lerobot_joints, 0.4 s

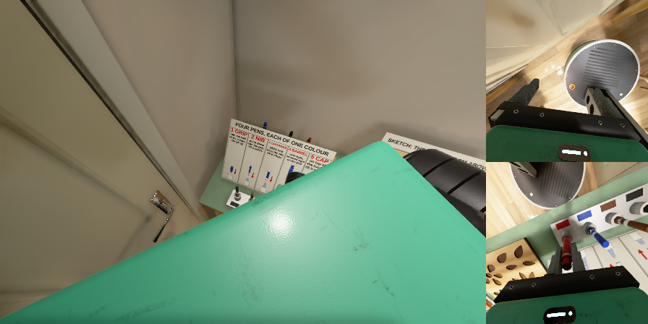R joints -21 44 -28 127 -157 85 105, 248 -271 920, 0 0 -100, 87 49 0, 17. L joints -36 24 -19 95 8 -53 25, 130 289 706, 0 0 -100, 0 -100 0, 110. Torso joints 901. Base. Head -26 60. Camera 111 -29 1675, 45 -22 -87, -43 -90 0
{"right_j1.pos": -21.5, "right_j2.pos": 43.9, "right_j3.pos": -28.3, "right_j4.pos": 127.4, "right_j5.pos": -156.6, "right_j6.pos": 84.7, "right_j7.pos": 104.9, "right_grip.pos": 16, "left_j1.pos": -35.8, "left_j2.pos": 24.0, "left_j3.pos": -19.5, "left_j4.pos": 94.7, "left_j5.pos": 8.2, "left_j6.pos": -53.0, "left_j7.pos": 24.9, "left_grip.pos": 100, "t1.pos": 901.4, "forward.pos": 0.0, "left.pos": 0.0, "turn_left.pos": 0.0, "pan.pos": -25.8, "tilt.pos": 60.2}

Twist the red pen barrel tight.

{"right_j1.pos": -21.3, "right_j2.pos": 44.2, "right_j3.pos": -28.6, "right_j4.pos": 127.5, "right_j5.pos": -156.6, "right_j6.pos": 84.6, "right_j7.pos": 103.9, "right_grip.pos": 0, "left_j1.pos": -35.9, "left_j2.pos": 24.0, "left_j3.pos": -19.5, "left_j4.pos": 94.7, "left_j5.pos": 8.2, "left_j6.pos": -53.0, "left_j7.pos": 24.9, "left_grip.pos": 100, "t1.pos": 901.4, "forward.pos": -0.1, "left.pos": 0.0, "turn_left.pos": 0.0, "pan.pos": -25.8, "tilt.pos": 60.2}
